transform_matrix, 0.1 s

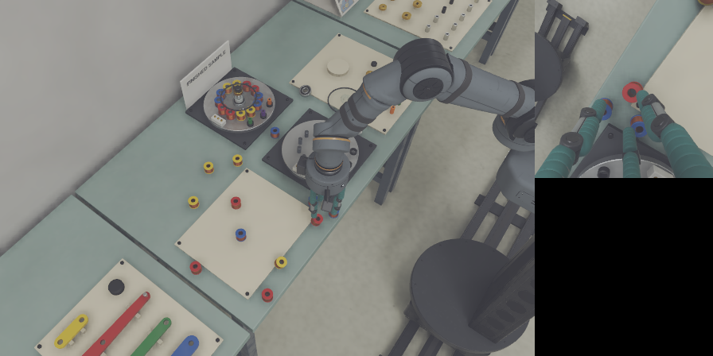R 469 374 913, -1 -2 -100, 24 97 -2, 46. Base. Camera 177 955 2035, 35 -42 -84, -79 -61 -2
matrix: -0.970 0.241 -0.006 0.469 0.241 0.970 -0.016 0.374 0.002 -0.017 -1.000 0.913; gripper: 0.046
base: 0.000 0.000 0.000

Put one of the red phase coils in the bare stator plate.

matrix: -0.968 0.250 -0.008 0.467 0.250 0.968 -0.008 0.387 0.006 -0.010 -1.000 0.907
